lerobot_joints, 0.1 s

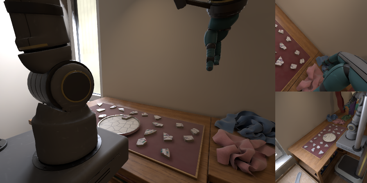R joints 2 -17 -58 110 20 62 -68, 270 -278 1091, 0 0 -100, 100 0 0, 67, tips 13 -10 103, 15 89 104, 3 50 91. Torso joints 526. Base. Camera -102 -285 1096, 84 49 -22, 50 -86 1
{"j1.pos": 1.9, "j2.pos": -17.3, "j3.pos": -58.3, "j4.pos": 110.0, "j5.pos": 19.8, "j6.pos": 61.8, "j7.pos": -68.2, "grip.pos": 84, "thumb_x.pos": 12.7, "thumb_y.pos": -10.4, "thumb_z.pos": 103.3, "index_x.pos": 14.5, "index_y.pos": 89.0, "index_z.pos": 104.0, "middle_x.pos": 2.6, "middle_y.pos": 50.3, "middle_z.pos": 91.1, "t1.pos": 526.0, "forward.pos": 0.0, "left.pos": 0.0, "turn_left.pos": 0.0}

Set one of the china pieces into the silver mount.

{"j1.pos": 1.9, "j2.pos": -17.2, "j3.pos": -58.3, "j4.pos": 110.0, "j5.pos": 19.8, "j6.pos": 61.8, "j7.pos": -68.2, "grip.pos": 75, "thumb_x.pos": 12.6, "thumb_y.pos": -10.2, "thumb_z.pos": 103.3, "index_x.pos": 13.2, "index_y.pos": 89.0, "index_z.pos": 104.2, "middle_x.pos": 5.4, "middle_y.pos": 36.5, "middle_z.pos": 66.0, "t1.pos": 526.0, "forward.pos": 0.2, "left.pos": -0.1, "turn_left.pos": 0.0}
